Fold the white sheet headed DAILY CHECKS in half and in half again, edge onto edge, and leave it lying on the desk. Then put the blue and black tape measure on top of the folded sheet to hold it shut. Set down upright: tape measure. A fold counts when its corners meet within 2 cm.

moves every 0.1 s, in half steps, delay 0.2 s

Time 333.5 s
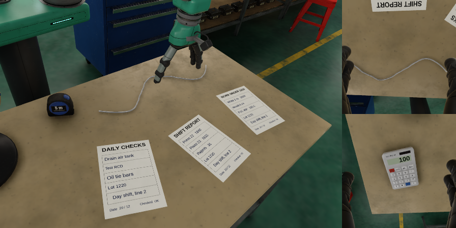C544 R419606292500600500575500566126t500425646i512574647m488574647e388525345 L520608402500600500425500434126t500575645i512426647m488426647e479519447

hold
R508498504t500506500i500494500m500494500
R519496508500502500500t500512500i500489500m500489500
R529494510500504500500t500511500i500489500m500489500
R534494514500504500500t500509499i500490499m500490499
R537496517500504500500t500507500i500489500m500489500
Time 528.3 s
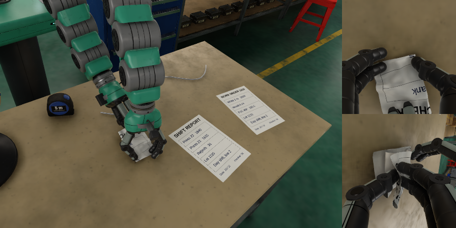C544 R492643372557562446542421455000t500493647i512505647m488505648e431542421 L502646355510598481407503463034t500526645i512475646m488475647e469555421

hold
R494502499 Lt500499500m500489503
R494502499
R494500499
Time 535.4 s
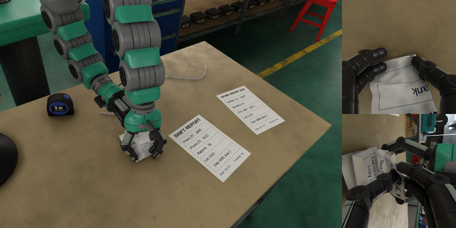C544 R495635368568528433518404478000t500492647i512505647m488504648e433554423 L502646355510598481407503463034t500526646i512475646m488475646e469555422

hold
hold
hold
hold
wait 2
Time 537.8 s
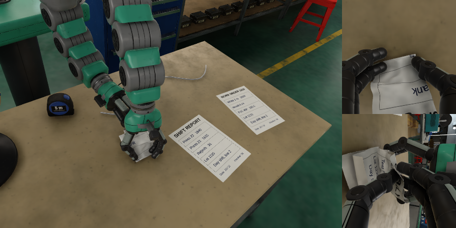C544 R494635368568532433520405475000t500492647i512505647m488504648e433552423 L502646355510598481407503463034t500526646i512475646m488475647e469555421

R500500503508500507500
R498502501508500507500
R498504501509500508500
R500502503509500508500
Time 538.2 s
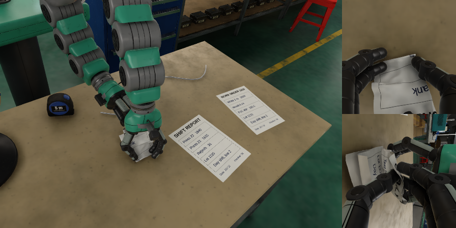C544 R494636369566538435525408471000t500493647i512505647m488504648e432549423 L502646355510598481407503463034t500526646i512475646m488475647e469555421

R501502502509500508500
R498504501509500508500
R498504501507500509500
R498504501509500511500
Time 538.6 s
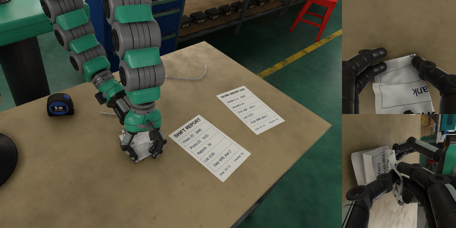C544 R494637369563546438530411465000t500493647i512505647m488504648e431545422 L502646355510598481407503463034t500526646i512475646m488475647e469555421

R497506502510500510500
R495508504509500508500
R493510508509500508500
R493508508507500509500
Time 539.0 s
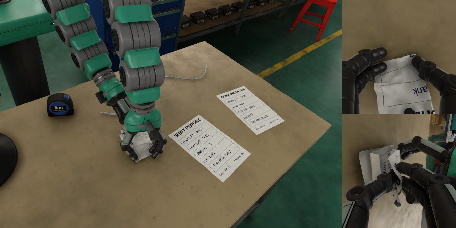C544 R493637370560554440536416460000t500493647i512505647m488504648e430542422 L502646355510598481407503463034t500526646i512475646m488475647e469555421

R494508505507498509500
R494508505509500508500
R495506504508500507500
R497506502508500507500
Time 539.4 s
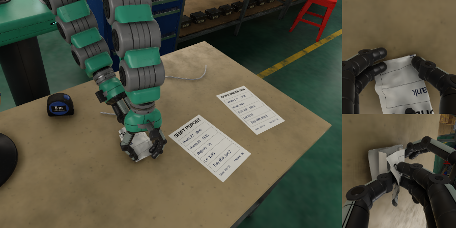C544 R492640371556560444541420456000t500493647i512505647m488505648e430540422 L502646355510598481407503463034t500526646i512475646m488475647e469555421

R498506504508500507500
R500504503505500506500
R500506503505500506500
R497506502507500505500
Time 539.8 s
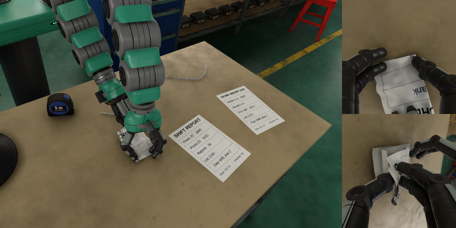C544 R491641372554566447544425452000t500493647i512505647m488505649e430538422 L502646355510598481407503463034t500526646i512475646m488475647e469555421

R498504501
R500502503501500502500
hold
Lt500499499m500489502
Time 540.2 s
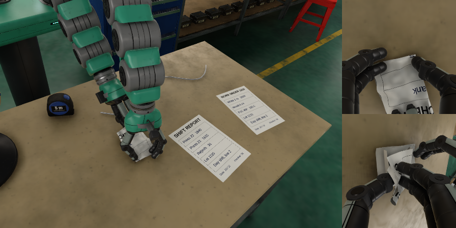C544 R491642372551569449547428449000t500493647i512505647m488505649e431538423 L502646355510598481407503463034t500526646i512475646m488475647e469555421

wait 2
Lm500490503
Li500501500m500494502
Lt500496499i500504499m500501500
R500502500501500502500 L501516502t500492498i500507498m500505499
R498504501 L501516502t500490497i500507498m500507499
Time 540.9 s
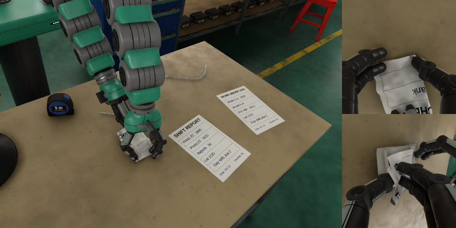C544 R491643373551570449547428449000t500493647i512506647m488505649e431538423 L502647355510598481407503463034t500526645i512475646m488474646e469555421

R497506502501500502500
R498508501502500503500 Lt500492498
R498508501 L498516501t500496499i500500501m500504501
R497508502 Lt500498500i500498501m500503502
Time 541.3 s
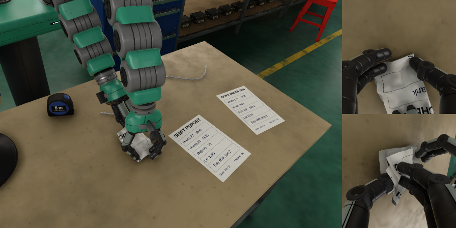C544 R491643373550570450548429448000t500493647i512506647m488505649e431538423 L502647355510598481407502463026t500522644i512482645m488476644e470555422

R497506502503500500500 Lt500500501i500497501m500502502
R498506501 L498516501t500501501i500497501m500501502
R498506501501500502500
Lt500502501m500500502
